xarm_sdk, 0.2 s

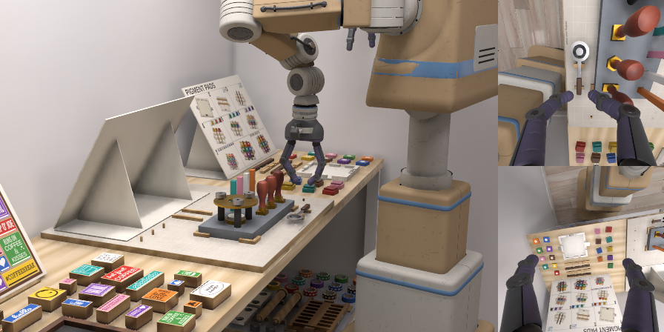R 287 -196 401, 0 0 -100, 0 100 0, 126, tips 0 -74 146, 0 74 147. L 228 225 106, 1 0 -100, 97 26 1, 21, tips 0 19 146, 0 -19 147. Base. Camera -598 1701 540, 54 -81 -23, -83 -56 1
right.set_servo_cartesian([286.6, -196.2, 400.8, 180.0, -0.1, 179.9])
right.set_gripper_position(850)
right.move_thumb(0.0, -74.4, 146.1)
right.move_index(0.0, 73.7, 146.7)
left.set_servo_cartesian([228.0, 225.1, 105.7, 179.7, 0.1, 105.0])
left.set_gripper_position(145)
left.move_thumb(0.0, 19.0, 145.9)
left.move_index(0.0, -19.0, 146.6)
base.move(0.0, 0.0, 0.0)

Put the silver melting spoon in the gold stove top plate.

right.set_servo_cartesian([286.7, -195.8, 400.8, 180.0, -0.1, 179.9])
left.set_servo_cartesian([223.1, 224.3, 76.3, 179.8, 0.2, 101.7])
left.set_gripper_position(147)
left.move_thumb(0.0, 19.1, 145.9)
left.move_index(0.0, -19.1, 146.3)
base.move(0.0, -0.2, 0.0)
